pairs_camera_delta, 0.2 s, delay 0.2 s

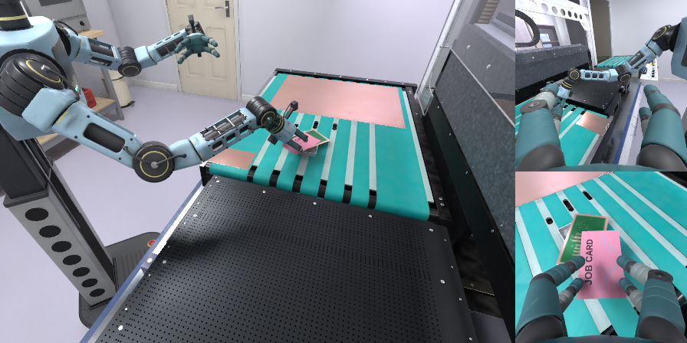R 128 -106 908, 54 25 81, 64 49 -58, 42, tips 19 -29 131, 19 29 131, -19 35 132, -19 -35 132. L -210 -416 937, 19 68 -71, -98 20 -7, 112, tips 19 66 131, 19 -66 131, -19 -66 131, -19 66 131. Camera 574, 1 -77 -64

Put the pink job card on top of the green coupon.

R: position x=+24 y=-34 z=+75 rotation rx=-0.1 ry=+7.0 rz=+5.0 grip=+1 thumb thumb_x=+0 thumb_y=+0 thumb_z=+0 index index_x=+0 index_y=+1 index_z=-1 middle middle_x=+0 middle_y=-36 middle_z=-13 ring ring_x=+0 ring_y=+36 ring_z=-13 | L: position x=+0 y=+0 z=+0 rotation rx=+0.0 ry=+0.1 rz=+0.0
